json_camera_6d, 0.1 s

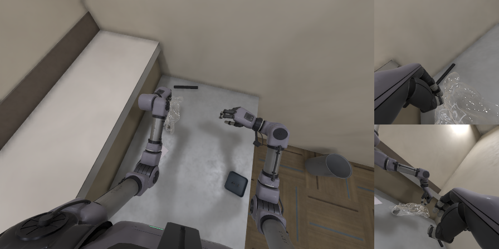R 192 -27 642, -56 -2 83, -66 -59 -46, 32, tips 15 23 124, 23 70 126, 5 70 125, -11 40 66, -27 38 59. L -112 -152 772, 6 20 98, -36 92 -16, 0, tips 15 -36 124, 21 -49 125, 5 -46 125, -12 -43 56, -28 -40 51. Base. Camera 810, 0 -36 -93
{"right": {"position": [0.192, -0.027, 0.642], "rotation": [-0.501, 0.807, -0.314, -0.663, -0.591, -0.460], "gripper": 0.032, "thumb": [0.015, 0.023, 0.124], "index": [0.023, 0.070, 0.126], "middle": [0.005, 0.070, 0.125], "ring": [-0.011, 0.040, 0.066], "little": [-0.027, 0.038, 0.059]}, "left": {"position": [-0.112, -0.152, 0.772], "rotation": [0.930, 0.343, -0.130, -0.361, 0.919, -0.161], "gripper": 0.000, "thumb": [0.015, -0.036, 0.124], "index": [0.021, -0.049, 0.125], "middle": [0.005, -0.046, 0.125], "ring": [-0.012, -0.043, 0.056], "little": [-0.028, -0.040, 0.051]}, "base": [0.000, 0.000, 0.000]}

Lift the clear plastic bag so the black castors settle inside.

{"right": {"position": [0.192, -0.027, 0.642], "rotation": [-0.500, 0.807, -0.314, -0.663, -0.590, -0.460], "gripper": 0.032, "thumb": [0.015, 0.023, 0.124], "index": [0.023, 0.071, 0.126], "middle": [0.005, 0.070, 0.125], "ring": [-0.012, 0.040, 0.066], "little": [-0.027, 0.038, 0.060]}, "left": {"position": [-0.105, -0.162, 0.807], "rotation": [0.940, 0.321, -0.118, -0.335, 0.933, -0.134], "gripper": 0.000, "thumb": [0.017, -0.054, 0.118], "index": [0.020, -0.039, 0.121], "middle": [0.005, -0.039, 0.121], "ring": [-0.012, -0.043, 0.056], "little": [-0.027, -0.039, 0.051]}, "base": [0.000, 0.000, 0.000]}
